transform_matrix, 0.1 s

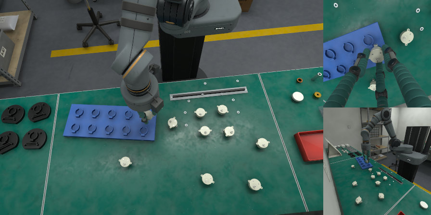R 482 -212 889, 0 0 -100, -23 97 0, 33. Base. Camera 754 -163 1528, -42 0 -91, 10 99 -4
matrix: -0.973 -0.229 -0.002 0.482 -0.229 0.973 0.004 -0.212 0.001 0.004 -1.000 0.889; gripper: 0.033
base: 0.000 0.000 0.000

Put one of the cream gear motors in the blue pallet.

matrix: -0.965 -0.263 0.003 0.479 -0.263 0.965 -0.003 -0.263 -0.002 -0.004 -1.000 0.890; gripper: 0.027
